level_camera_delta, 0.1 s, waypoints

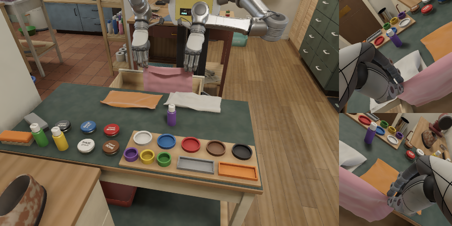R -111 455 921, 5 100 -1, -17 0 -99, 0, tips 18 45 133, 25 59 135, 7 58 135, -11 54 132. L 86 456 887, -5 100 1, 17 0 99, 0, tips 18 -45 133, 25 -61 135, 7 -60 135, -11 -55 132. Base. Camera 1376, 0 63 78, 100 0 0

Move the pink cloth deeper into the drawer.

R501506505500500500501t500508497i499495498m500498499r500501500 L501506505t500492498i499505498m500503499r500500500 B500501500
